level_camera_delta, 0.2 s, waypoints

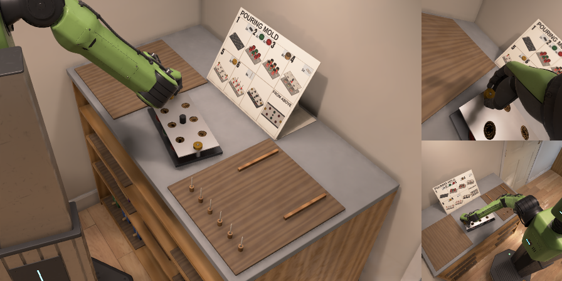R -132 1052 1328, 5 100 3, 61 -6 79, 26, tips 15 25 125, 24 67 126, 6 66 126, -10 40 66. Base. Camera 1120, 1 69 72, 100 -1 0

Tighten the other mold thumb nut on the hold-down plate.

R500501501500503501490t501512497i500495499m500496498r500500499 B500500500
